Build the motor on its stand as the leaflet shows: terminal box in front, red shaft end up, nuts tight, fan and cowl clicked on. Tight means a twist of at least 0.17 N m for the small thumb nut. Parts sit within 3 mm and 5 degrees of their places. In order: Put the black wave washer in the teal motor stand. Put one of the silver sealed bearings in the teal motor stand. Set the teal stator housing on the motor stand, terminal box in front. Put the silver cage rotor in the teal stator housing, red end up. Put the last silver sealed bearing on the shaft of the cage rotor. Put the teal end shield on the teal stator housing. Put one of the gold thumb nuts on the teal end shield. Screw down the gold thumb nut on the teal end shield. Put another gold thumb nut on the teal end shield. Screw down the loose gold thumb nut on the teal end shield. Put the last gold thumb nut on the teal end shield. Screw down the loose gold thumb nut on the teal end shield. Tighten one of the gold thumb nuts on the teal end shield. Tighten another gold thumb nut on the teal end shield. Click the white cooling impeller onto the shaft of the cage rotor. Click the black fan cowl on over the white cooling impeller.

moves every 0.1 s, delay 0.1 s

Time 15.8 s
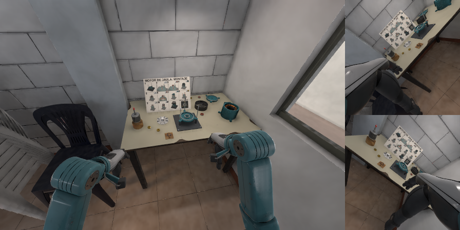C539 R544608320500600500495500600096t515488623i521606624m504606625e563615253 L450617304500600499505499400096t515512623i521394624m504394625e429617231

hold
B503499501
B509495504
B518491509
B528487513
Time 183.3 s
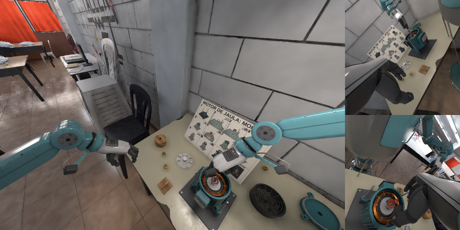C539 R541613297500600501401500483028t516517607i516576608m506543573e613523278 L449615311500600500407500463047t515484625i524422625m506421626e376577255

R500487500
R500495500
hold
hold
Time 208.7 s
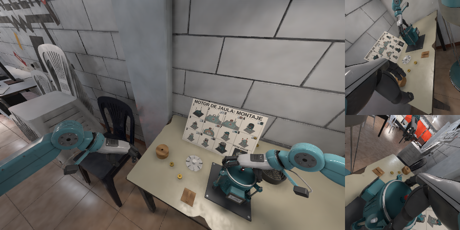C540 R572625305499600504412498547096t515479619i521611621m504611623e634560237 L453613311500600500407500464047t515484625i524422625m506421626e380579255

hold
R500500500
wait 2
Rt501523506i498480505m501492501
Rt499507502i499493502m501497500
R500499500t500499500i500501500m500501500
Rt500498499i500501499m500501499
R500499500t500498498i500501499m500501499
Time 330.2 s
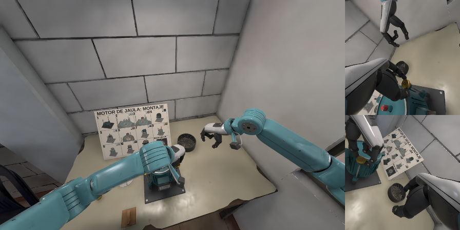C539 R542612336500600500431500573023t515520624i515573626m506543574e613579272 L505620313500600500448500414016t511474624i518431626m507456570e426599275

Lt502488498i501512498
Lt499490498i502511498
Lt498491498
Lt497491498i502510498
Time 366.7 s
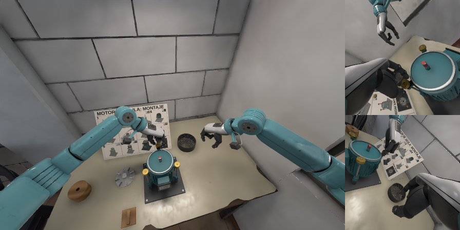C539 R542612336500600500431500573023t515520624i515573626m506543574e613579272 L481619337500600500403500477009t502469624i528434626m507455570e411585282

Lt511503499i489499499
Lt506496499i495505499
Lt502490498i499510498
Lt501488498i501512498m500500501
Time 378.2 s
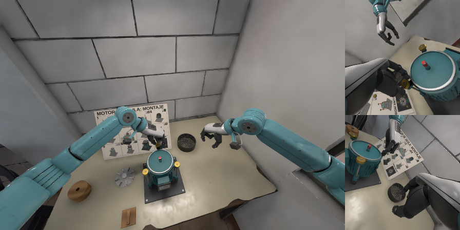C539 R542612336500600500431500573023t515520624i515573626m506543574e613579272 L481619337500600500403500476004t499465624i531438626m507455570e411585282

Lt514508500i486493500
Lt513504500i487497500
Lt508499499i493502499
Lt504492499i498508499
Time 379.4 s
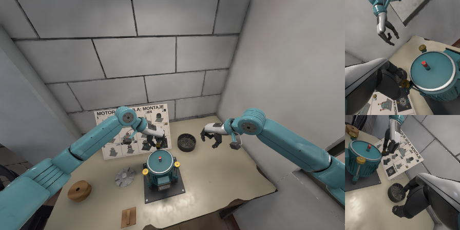C539 R542612336500600500431500573023t515520624i515573626m506543574e613579272 L481619337500600500403500476008t510468624i519435626m507455570e411585282

Lt498487498i502512497
Lt500488498i501512497
Lt497498500i503502500
Lt496501500i504499500
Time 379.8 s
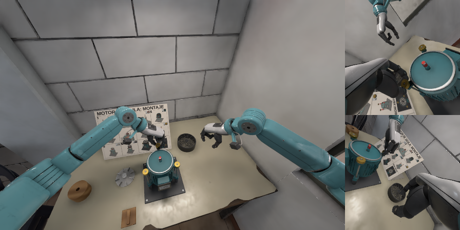C539 R542612336500600500431500573023t515520624i515573626m506543574e613579272 L481619337500600500403500476002t503464624i527439625m507455570e411585282

Lt496503500i504498500
Lt499505500i500496500
Lt506507500i494493500
Lt512508500i488492500
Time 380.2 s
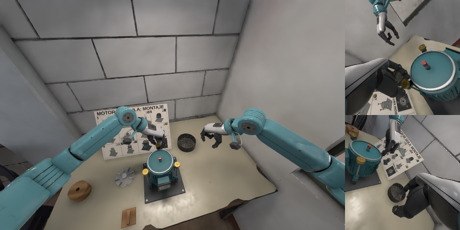C539 R542612336500600500431500573023t515520624i515573626m506543574e613579272 L481619337500600500403500476005t499466624i531437625m507455570e411585282

Lt514506500i486494500
Lt510501500i490500500
Lt505495499i496506499
Lt502489498i500512498
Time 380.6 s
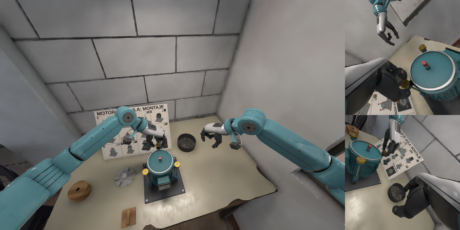C539 R542612336500600500431500573023t515520624i515573626m506543574e613579272 L481619337500600500403500477016t514473624i516429626m507455570e411585282

Lt501489498i501512498
Lt499491498i502510498
Lt498491498i503510498
Lt497490498i504510498
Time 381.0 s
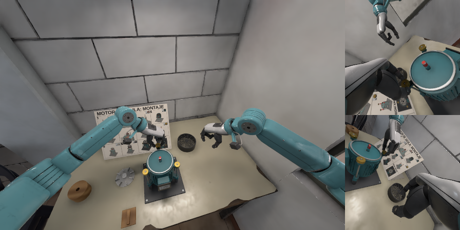C539 R542612336500600500431500573023t515520624i515573626m506543574e613579272 L481619337500600500403500477009t515469624i515434625m507455570e411585282

Lt496489498i504511497
Lt496488498i504511497
Lt497488498i504512497
Lt498487498i503512497
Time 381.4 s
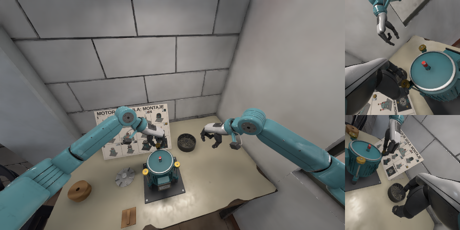C539 R542612336500600500431500573023t515520624i515573626m506543574e613579272 L481619337500600500403500477007t509468624i520435626m507455570e411585282

Li502512497
Lt501488498
Lt496500500i504501500
Lt495503500i505498500
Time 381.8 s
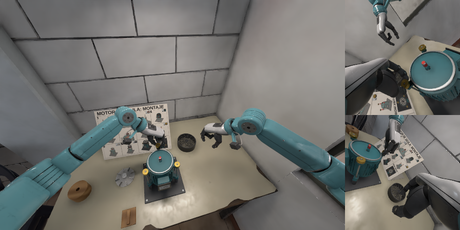C539 R542612336500600500431500573023t515520624i515573626m506543574e613579272 L481619337500600500403500476001t503463624i527439625m507455570e411585282

Lt497504500i503497500
Lt503507500i497494500
Lt510508500i490492500
Lt514507500i486493500
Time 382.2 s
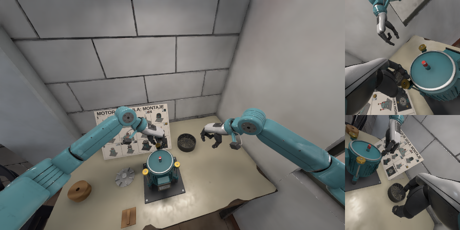C539 R542612336500600500431500573023t515520624i515573626m506543574e613579272 L481619337500600500403500477007t500467624i530436625m507455570e411585282

Lt512503500i488498500
Lt507497499i494504499
Lt503491498i498510498
Lt502488498i501512498
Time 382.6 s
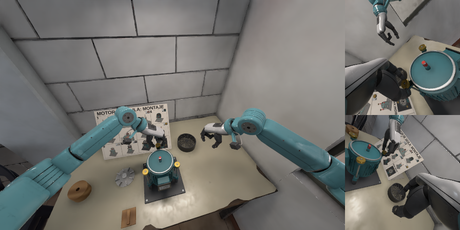C539 R542612336500600500431500573023t515520624i515573626m506543574e613579272 L481619337500600500403500477014t514472624i515431625m507455570e411585282

Lt499490498
Lt498491498i502510498
Lt497491498i503510498
Lt497490498i505511498
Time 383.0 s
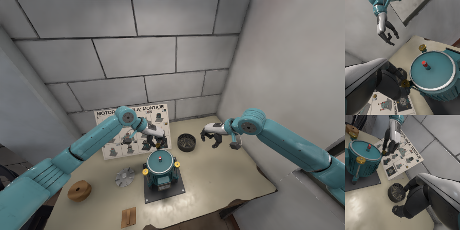C539 R542612336500600500431500573023t515520624i515573626m506543574e613579272 L481619337500600500403500477009t513469624i516434625m507455570e411585282

Lt496489498i505511498
Lt497488498i505512497
Lt497487498i503512497
Lt499487498i502512497
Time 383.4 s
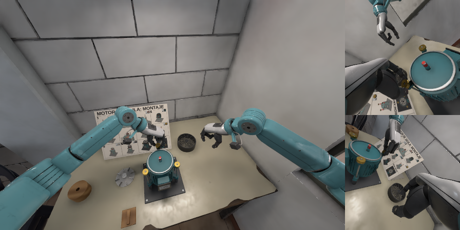C539 R542612336500600500431500573023t515520624i515573626m506543574e613579272 L481619337500600500403500476006t507467624i523436626m507455570e411585282

Li500512497
Lt497499500i503502500
Lt495502500i504499500
Lt496503500i504498500
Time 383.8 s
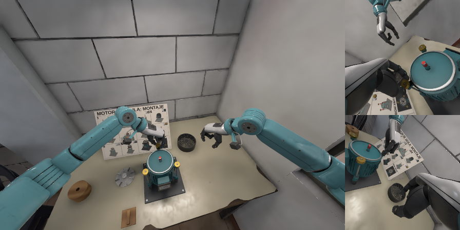C539 R542612336500600500431500573023t515520624i515573626m506543574e613579272 L481619337500600500403500476002t501464624i528439626m507455570e411585282

Lt500505500i499495500
Lt508507500i493493500
Lt513508500i487493500
Lt514506500i487495500
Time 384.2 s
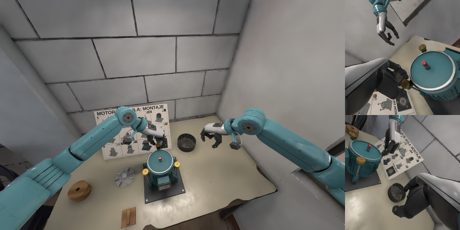C539 R542612336500600500431500573023t515520624i515573626m506543574e613579272 L481619337500600500403500477011t504470624i526433626m507455570e411585282

Lt509500499i492501499
Lt504493499i497507499
Lt502488498i500512498
Lt499489498i501511498
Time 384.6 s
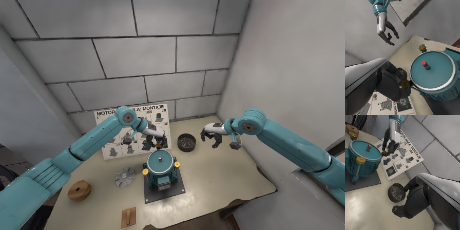C539 R542612336500600500431500573023t515520624i515573626m506543574e613579272 L481619337500600500403500477011t515470623i515433625m507455570e411585282

Li502510498
Lt498491498i503510498
Lt497490498i504510498
Lt496489498i504511497
Lt496488498i505511497
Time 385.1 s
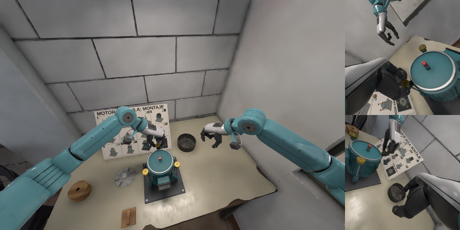C539 R542612336500600500431500573023t515520624i515573626m506543574e613579272 L481619337500600500403500477009t513469624i517434626m507455570e411585282

Lt496488498i504512497
Lt498487498i503513497
Lt499487498
Lt497498500i503503500
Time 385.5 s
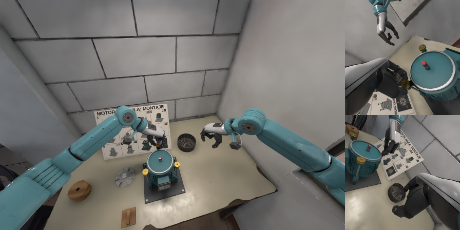C539 R542612336500600500431500573023t515520624i515573626m506543574e613579272 L481619337500600500403500476004t505465624i525437626m507455570e411585282

Lt496501500i504500500
Lt495502500i504498500
L500501500t498504500i501497500
Lt505506500i496494500
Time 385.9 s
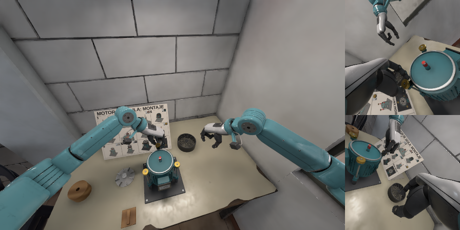C539 R542612336500600500431500573023t515520624i515573626m506543574e613579272 L481619337500600500403500476003t499465624i530438626m507455570e411585282

Lt512508500i489493500
Lt514507500i486494500
Lt511502499i489498499
Lt506496499i495505499
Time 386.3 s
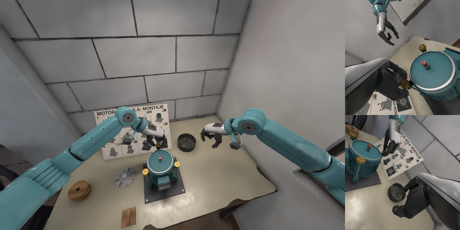C539 R542612336500600500431500573023t515520624i515573626m506543574e613579272 L481620337500600500403500477014t509473624i520431626m507455570e411586282

Lt503490498i499510498
Lt501488498i501512498
Lt499491498i502510498
Lt498491498
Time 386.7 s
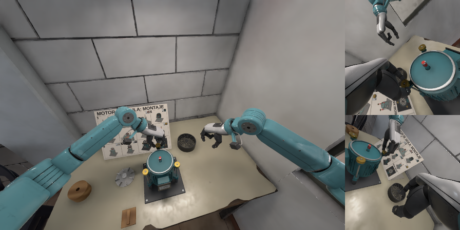C539 R542612336500600500431500573023t515520624i515573626m506543574e613579272 L481620337500600500403500477009t515469624i515434625m507455570e411586282

Lt497491498i503510498
Lt496490498i504511498
Lt496489498i505511498
Lt496488498i505512497
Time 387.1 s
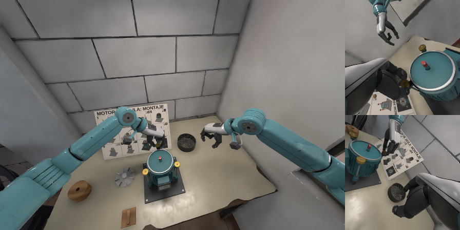C539 R542612336500600500431500573023t515520624i515573626m506543574e613579272 L481619337500600500403500477008t511468624i519435626m507455570e411585282

Lt497487498i504512497
Li502512497
Lt500488498i500512497
Lt496499500i503501500
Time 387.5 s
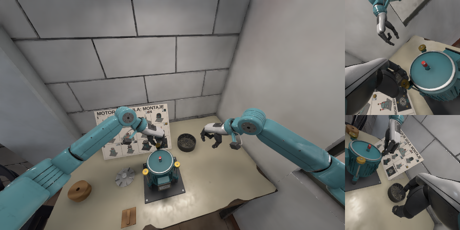C539 R542612336500600500431500573023t515520624i515573626m506543574e613579272 L481619337500600500403500476003t503465624i527438626m507455570e411585282

Lt495502500i504498500
Lt497503500i503497500
Lt502506500i498495500
Lt509508500i492493500
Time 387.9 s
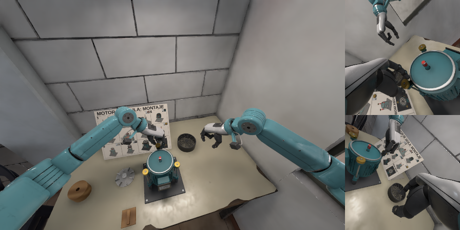C539 R542612336500600500431500573023t515520624i515573626m506543574e613579272 L481620337500600500403500476005t499466624i531437626m507455570e411586282

L500500500t514507500i487493500
Lt513504500i488497500
Lt508499499i493502499
Lt503492499i497508499
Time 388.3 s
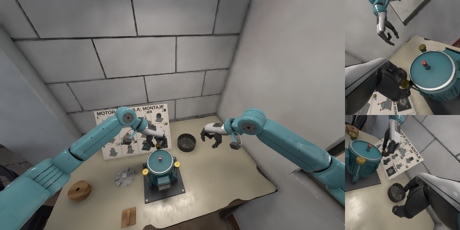C539 R542612336500600500431500573023t515520624i515573626m506543574e613579272 L481620337500600500403500477015t514473624i517430626m507455570e411586282

Lt501489498i500512498
Lt499490498i501511498
Lt498491498i502510498
Li503510498
Lt497490498i504510498
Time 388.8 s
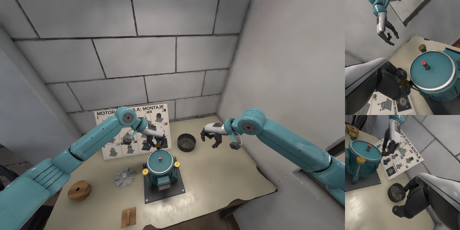C539 R542612336500600500431500573023t515520624i515573626m506543574e613579272 L481620337500600500403500477009t514469624i515434625m507455570e411586282

Lt496489498i505511497
Lt496488498i505512497
Lt496488498i504512497
Lt498487498i502513497
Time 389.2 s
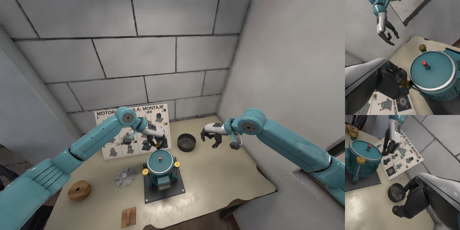C539 R542612336500600500431500573023t515520624i515573626m506543574e613579272 L481620337500600500403500476007t509467624i522435626m507455570e411585282

Li501512497
Lt497498500i503503500
Lt495501500i503500500
Lt495502500i503498500
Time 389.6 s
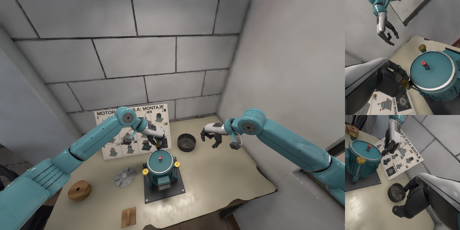C539 R542612336500600500431500573023t515520624i515573626m506543574e613579272 L481620337500600500403500476002t502464624i528439626m507455570e411586282

Lt499504500i500496500
Lt506507500i494493500
Lt513508500i488493500
Lt514506500i486495500
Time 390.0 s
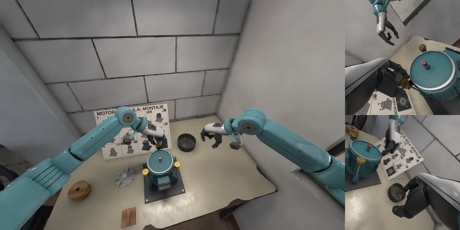C539 R542612336500600500431500573023t515520624i515573626m506543574e613579272 L481620337500600500403500477008t501468624i528435626m507455570e411586282

Lt510501499i491500499
Lt505495499i496506499
Lt502489498i500511498
Lt501489498i501511498
